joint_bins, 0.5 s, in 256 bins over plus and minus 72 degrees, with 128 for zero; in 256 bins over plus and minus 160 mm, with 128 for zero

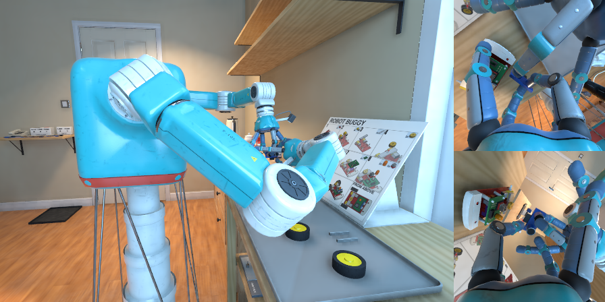R joints 39 36 -33 93 118 -62 -51, 448 -54 959, -12 96 -24, 25 26 93, 27, tips 0 -20 123, 94 0 111, 0 21 123, -95 0 110. L joints 85 25 -67 94 -94 81 0, 421 -38 963, 3 -25 -97, 9 -96 25, 11, tips 0 12 123, 77 0 122, 0 -13 123, -76 0 122. Torso joints 430. Base. Camera 63 -761 1111, 27 95 -17, 96 -27 -1

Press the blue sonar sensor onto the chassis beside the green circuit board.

131 136 126 129 129 125 130 55 128 128 128 129 128 127 128 128 128 127 128 127 128 128 128 128 128 128 128 0 128 128 128 128 128 128 128 128 128 128 128 128 128 128 128 128
